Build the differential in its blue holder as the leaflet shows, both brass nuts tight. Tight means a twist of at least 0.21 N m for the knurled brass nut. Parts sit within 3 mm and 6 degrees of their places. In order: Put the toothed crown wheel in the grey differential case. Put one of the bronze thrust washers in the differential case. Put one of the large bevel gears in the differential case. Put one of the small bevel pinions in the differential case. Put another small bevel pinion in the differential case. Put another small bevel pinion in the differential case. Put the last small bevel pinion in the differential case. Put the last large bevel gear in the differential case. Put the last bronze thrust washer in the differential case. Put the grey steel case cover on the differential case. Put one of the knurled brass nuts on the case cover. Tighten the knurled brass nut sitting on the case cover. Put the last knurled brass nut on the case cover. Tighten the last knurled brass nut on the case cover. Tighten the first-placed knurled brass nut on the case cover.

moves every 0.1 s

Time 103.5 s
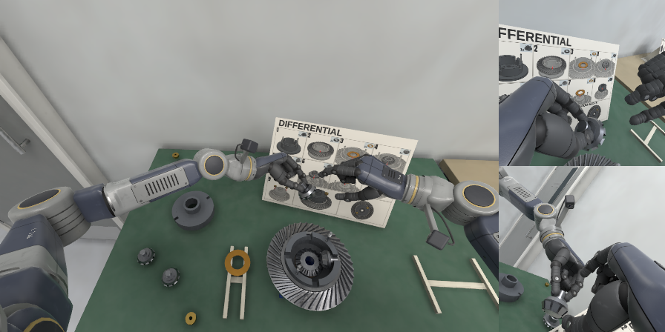C548 R549607331436570532437429531038t515510624i515583625m506544574r490540566l479539560e620601236 L534617339577551462456500410001t514463624i515439625m506455563r490457556l478458550e413594299

hold
hold
R494505502500502500500 Lt507471486
R489511506499503500500
R485514507499502500500
R485515506499502500500 L499498499
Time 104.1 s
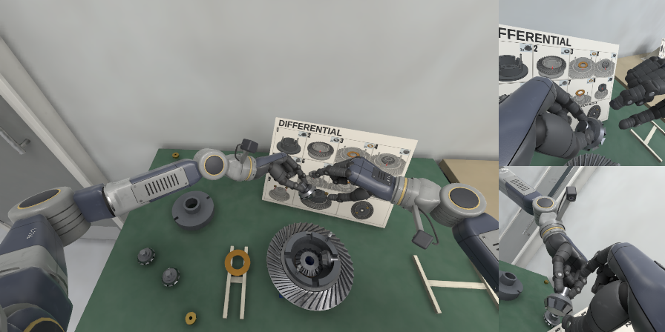C548 R546611333437570533438429533038t515510624i515583625m506544574r490540566l479539560e618604238 L534617339577551462456500410001t515463624i515439625m506455563r490457556l478458550e413595300

R486515505
R487514504e496506507
R488512504e497505508
R490511504e496505508
R494506502e497504505
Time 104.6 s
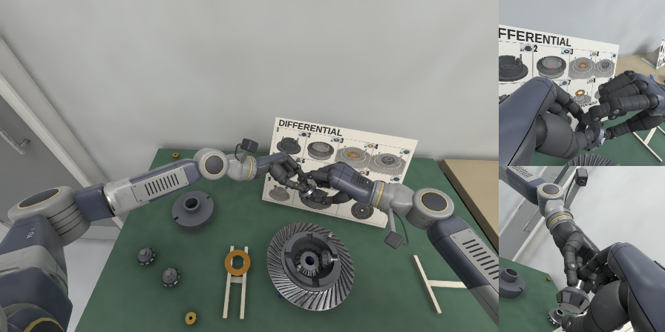C548 R539619336437571533438429535038t515510624i515583625m506544574r490540566l479539560e616607241 L534617339577551462455500410001t515463624i515439625m506455563r490457556l478458550e413594300

R497501500e499501502
R499499499e500500501
Re500500501
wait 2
Rt500505500i500495500
R499499499500501500500t500512500i500488500
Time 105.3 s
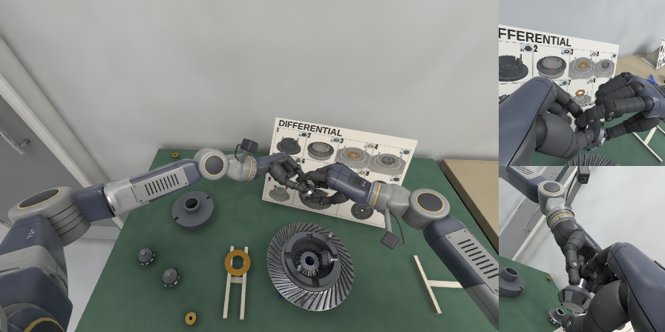C548 R539619337437571533439429535034t515513624i515581625m506544574r490540566l479539560e615608241 L534617339577551462456500410001t515463624i515439625m506455563r490457556l478458550e413594299

Rt500512500i500488500
R499500499501499500500t500501500i500499500
R499500499t501504499i501494499m500500499r500500499l500500499
R499500499500500500500t501516496i502482496m500500497r500500497l501500498
Rt503529492i504470491l501500497
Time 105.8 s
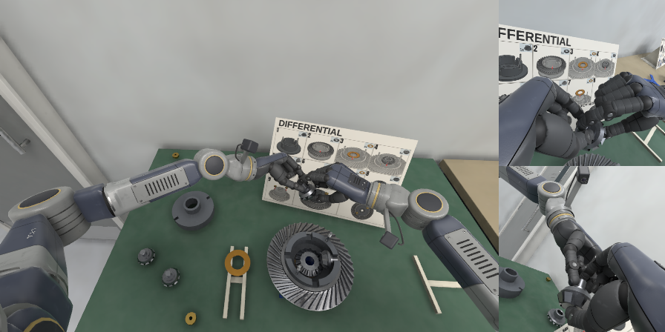C548 R538620337437570533439429534021t515522624i515574625m506544572r490540564l479539558e615608241 L534617339577551462455500410001t515463624i515439625m506455563r490457556l478458550e413594299

Rt502527492m500500497r500500497
Rt503530490i504467489m500500497r500500497l501500497 L499499499t504477490i504523490
Rm500500497 Lt501492498i501508498
Rm500500497r500500497l500501498 Lt500501500i500499500
R500499499m500500497r500501497l500500498 Lt500502500i500498500
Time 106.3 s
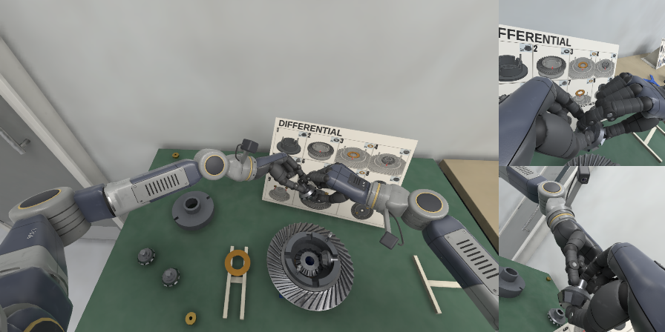C548 R539620337437570533439429534021t516522624i514573625m506544568r490540560l479539554e615608241 L534617339577550462456500410004t514465624i515437626m506455563r490457556l478458550e413595299

Lt501503500i500497500
Rt502531490i505469490m500500497r500501497l500501498 Lt501504500i500497500
R501497498t501530491i505471491m500500497 Lt500511500i500492500m500501505r500502504l500502504
R506490494t501529491i505473491r500501498 Li500495500m500501504r500501504l500501503
R511483489500499499500t501527492i504475492m500501498l500501499 Lt500507500m500501508r500502507l501502506
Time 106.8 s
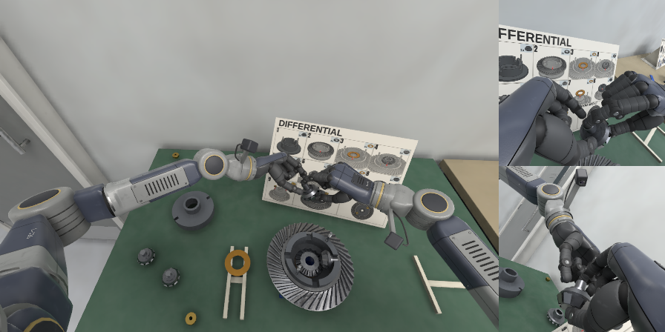C548 R541617335437570533439429534021t515521624i515572625m506544564r490541557l479540552e615608240 L534617339577550462456500410017t515475624i515430626m506456567r490459559l478459553e413595299

R510484484499496494500t501525493i504477493r499501499e516478496 L500500498m500500506l501501502
R505489480497494489500t501524494r499501499l500501499e521468502 L498499499m500500503r500500504l501502503
R498497480496492486500t501523494i503478494e519467508 L490494503m500500502r500500502l501501503
R491503481496491485500r500501500e516468514 L480490506501501500500m500500502r500500502
R485508479495489482500t503526493i503478494r500501500e516463522 L468493502504506502500r500500502
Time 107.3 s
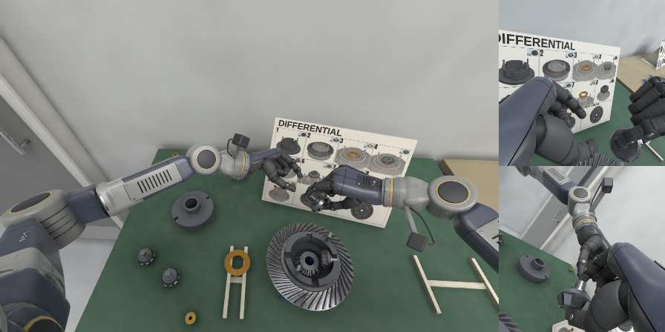C548 R541616325452585521420447528022t514520624i514571625m506545563r490543556l478542551e624593242 L528615341576551461454501411018t515476624i515430626m507457573r490460565l479461558e411595298

R482511477494487480500t503527492i504477493e514457531 L459500495507511504500m500500502r500500502l500500501
R480512475494486478500t503528492i504475493 L456508487511515505500
R481513474494486478500t503530491i503473491 L457514480513518505500
R481516474494487478500t503532490i503471490 L456518476514520506500e484507478
R482521476494488479500 L455519476515520507500e484502480
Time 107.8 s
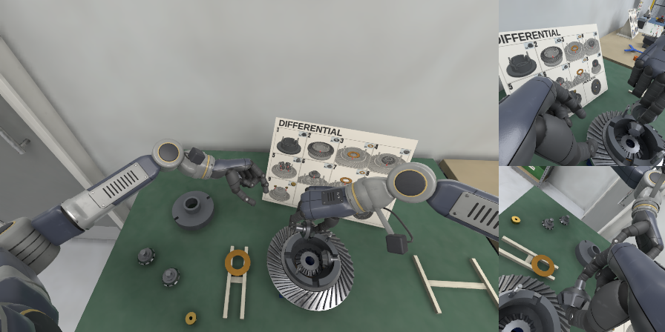C548 R533626311488599503401487509022t515521624i515572625m506545563r490543556l478542551e627569262 L505622332557568454429513431018t515476624i515430626m507457574r490459566l479461559e402600286

R487531482496491485500 L454520477515521507500e485501481
R494539489498495492500t503530491i504472491e489502525 L453520477514521507500e487499483
R499535494500498497500t503528491i504473491 L454520477514521507500e487497483
R500526497t503527492i504475492 L456520476514521508500e487496483
R500513498500500500500 L456520475515521508500e487495483
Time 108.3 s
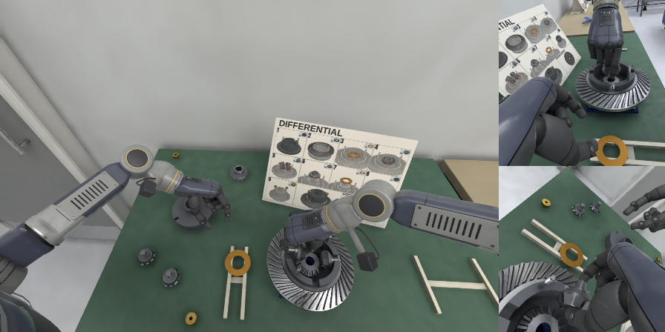C548 R531643307499600500400499502022t515521624i514572625m506545563r490543556l478542551e623568274 L479634319530586459407516466018t515476624i515430626m507457574r490459566l479461559e394599274

R500503498t502526493i504476493 L455520475515521507500e486494480
Rt502525493 L454521476514521507500e487494479
L455522475514520507500e488494477
Rt502526493 L455522476514520508500e488494475
L457520477513519507500e489493475
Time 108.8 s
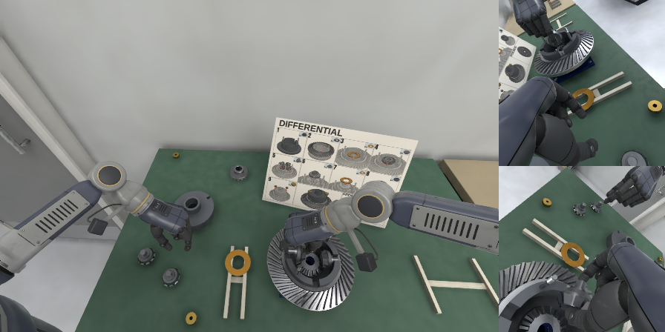C548 R531643307499600499400499502022t515521624i515572625m506545563r490543556l478542551e623569275 L456645308508597475400509502018t515476624i515430626m507457574r490459566l479461559e387597260

L465516481510515506500
L476511485508511504500
L488505491504506502500
L496501497501502501500
hold
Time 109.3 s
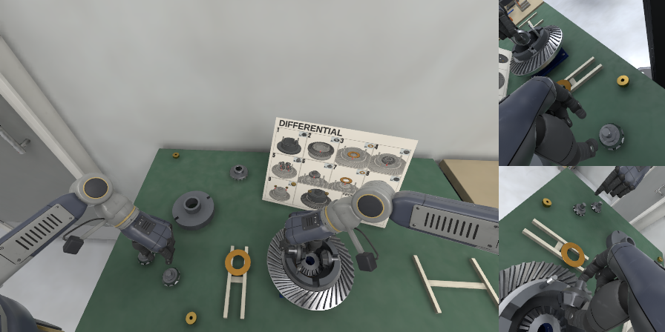C548 R531643307499600499400499502022t515521624i515572625m506545563r490543556l478542551e623569275 L444650303499599487402502520018t515476624i515430626m507457574r490459566l479461559e385595252

hold
hold
hold
L501500498
R501498499
hold
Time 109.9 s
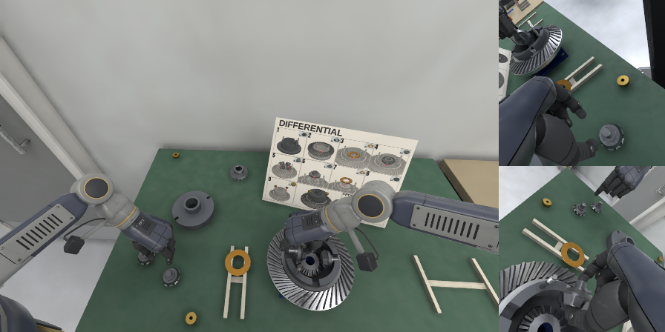C548 R531643307499600499400499502022t515521624i515572625m506545563r490543556l478542551e623569275 L445650303499599486402502520018t515476624i515430626m507457574r490459566l479461559e385595252

hold
R500499499
hold
R500503499
R500511499
R500516499
R500517499
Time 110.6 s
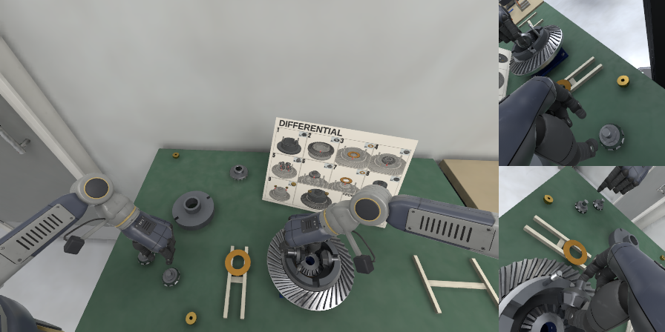C548 R531648307499600499400499502022t515521624i515572625m506545563r490543556l478542551e622572275 L445650303499599486402502520018t515476624i515430626m507457574r490459566l479461559e385595252

R499516499
R500515499
R500510499
R500504499
hold
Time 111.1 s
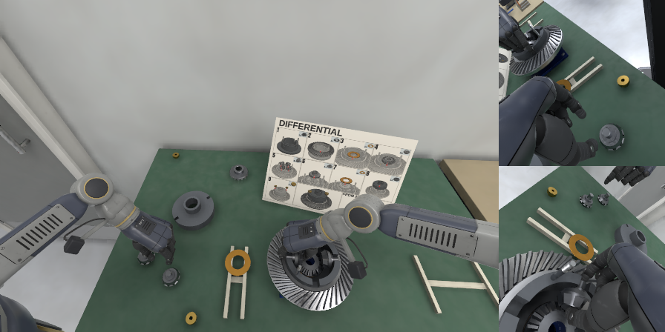C548 R531655307499600499400499502022t515521624i515572625m506545563r490543556l478542551e621577275 L445650303499599486402502520018t515476624i515430626m507457574r490459566l479461559e385595252

hold
R500500499t501513497i502488497
Rt500499500i500499500
Rt500499500i500502500
R501500499t500498500i500503500
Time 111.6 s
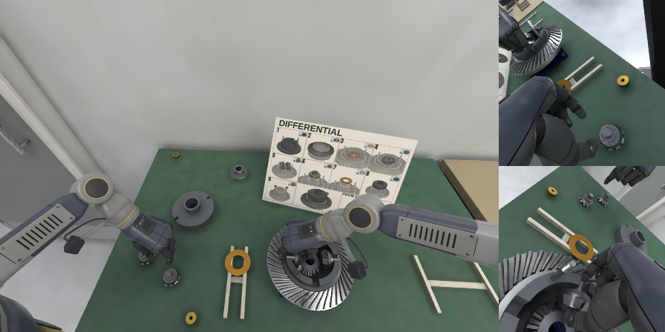C548 R531655307499600499400499502026t515518625i515573625m506545563r490543556l478542551e621577275 L445650303499599486402502520018t515476624i515430626m507457574r490459566l479461559e385595252

Rt500498500i500504500
Rt500492500i500508500m500499503r500499502l500499501
R500499499t500493500i500510500m500499506r500500504l501497503
R500497499t500496500i500510500r500499504l501498505e500494503
R500491499i500503500m500500506r500498506
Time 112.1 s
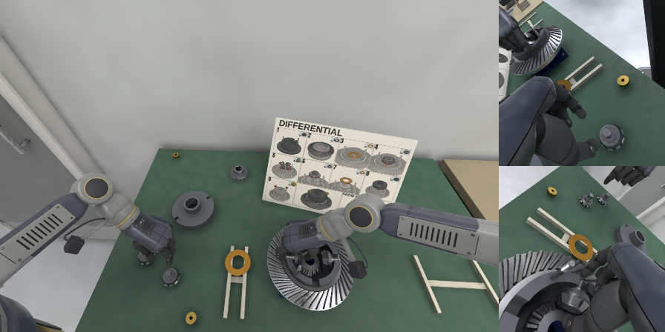C548 R531654307499600499400499502037t515511624i515584625m506544568r490542560l479539555e621576275 L445650303499599486402502520018t515476624i515430626m507457574r490459566l479461559e385595252

R500484499i500498500m500500506r500498505l500500502
R500478499r500499504l500500502
R500473499
R500466499t500501500m500500501r500500502e504480498
R500462500l501500502e503479498
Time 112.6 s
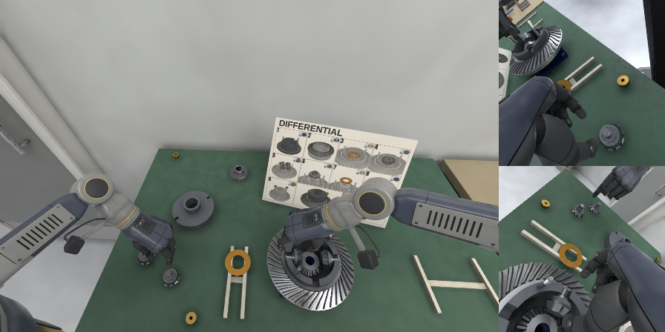C548 R531639307499600500400499502035t515512625i515582625m506543574r490540565l478539557e623568274 L445650303499599486402502520018t515476624i515430626m507457574r490459566l479461559e385595252

R500467499e503483497
R500476498e502487498
R500487498l500500501
hold
hold
hold
